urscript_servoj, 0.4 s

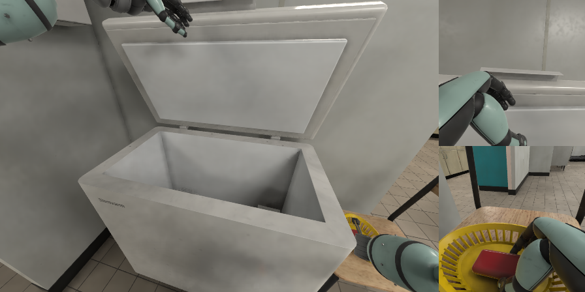R joints 62 35 -116 49 -151 49 -9, 648 -478 475, 57 -1 -82, -1 -100 0, 25, tips 15 18 124, 15 72 125, 6 43 72, -10 40 64. L joints 150 56 -121 91 110 -31 50, 617 251 1252, 47 -65 -60, -85 -16 -49, 52, tips 15 -13 125, 21 -80 126, 4 -80 125, -13 -81 121. Torso joints 222. Camera 134 24 1191, 83 23 -52, 26 -97 0
servoj([1.0827, 0.6062, -2.0305, 0.8595, -2.6345, 0.8470, -0.1508]) # right
rq_move(188) # right
set_thumb([0.015, 0.018, 0.124]) # right
set_index([0.015, 0.072, 0.125]) # right
set_middle([0.006, 0.043, 0.072]) # right
set_ring([-0.010, 0.040, 0.064]) # right
servoj([2.6158, 0.9816, -2.1121, 1.5853, 1.9125, -0.5387, 0.8805]) # left
rq_move(117) # left
set_thumb([0.015, -0.013, 0.125]) # left
set_index([0.021, -0.080, 0.126]) # left
set_middle([0.004, -0.080, 0.125]) # left
set_ring([-0.013, -0.081, 0.121]) # left
set_torso([0.222])

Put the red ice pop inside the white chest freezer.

servoj([1.2414, 0.7709, -2.0241, 1.1791, -2.6307, 1.0056, -0.1987]) # right
rq_move(228) # right
set_thumb([0.017, 0.039, 0.119]) # right
set_index([0.018, 0.051, 0.119]) # right
set_middle([0.006, 0.043, 0.067]) # right
set_ring([-0.010, 0.041, 0.059]) # right
servoj([2.6147, 0.9816, -2.1110, 1.5838, 1.9136, -0.5393, 0.8784]) # left
rq_move(118) # left
set_index([0.021, -0.080, 0.125]) # left
